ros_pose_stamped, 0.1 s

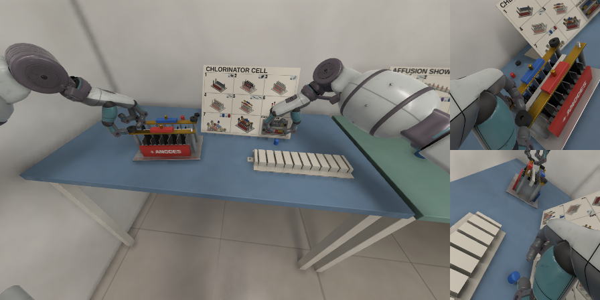R 834 15 56, 1 0 -100, -20 98 0, 19, tips 25 31 133, 25 86 135, 9 54 93. L 561 514 113, 0 -1 -100, -100 9 0, 16, tips 21 -33 133, 29 -84 136, 9 -55 88. Camera 258 31 414, 71 28 -65, 37 -93 0
right_pose: {position: {x: 0.8337, y: 0.0154, z: 0.0559}, orientation: {x: -0.102, y: 0.995, z: -0.002, w: 0.003}}
right_gripper: {position: 0.0191}
right_thumb: {thumb_x: 0.0245, thumb_y: 0.0305, thumb_z: 0.1334}
right_index: {index_x: 0.0253, index_y: 0.0858, index_z: 0.1347}
right_middle: {middle_x: 0.0087, middle_y: 0.0543, middle_z: 0.0926}
left_pose: {position: {x: 0.5607, y: 0.5145, z: 0.1126}, orientation: {x: 0.674, y: -0.739, z: 0.002, w: 0.002}}
left_gripper: {position: 0.0161}
left_thumb: {thumb_x: 0.0214, thumb_y: -0.0328, thumb_z: 0.1331}
left_index: {index_x: 0.0290, index_y: -0.0836, index_z: 0.1358}
left_middle: {middle_x: 0.0088, middle_y: -0.0550, middle_z: 0.0877}

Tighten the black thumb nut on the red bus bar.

right_pose: {position: {x: 0.8337, y: 0.0153, z: 0.0558}, orientation: {x: -0.102, y: 0.995, z: -0.002, w: 0.003}}
right_thumb: {thumb_x: 0.0246, thumb_y: 0.0307, thumb_z: 0.1333}
right_index: {index_x: 0.0250, index_y: 0.0859, index_z: 0.1347}
right_middle: {middle_x: 0.0087, middle_y: 0.0547, middle_z: 0.0922}
left_pose: {position: {x: 0.5607, y: 0.5144, z: 0.1126}, orientation: {x: 0.674, y: -0.739, z: 0.002, w: 0.002}}
left_gripper: {position: 0.0000}
left_thumb: {thumb_x: 0.0246, thumb_y: -0.0394, thumb_z: 0.1316}
left_index: {index_x: 0.0267, index_y: -0.0754, index_z: 0.1332}
left_middle: {middle_x: 0.0088, middle_y: -0.0550, middle_z: 0.0874}
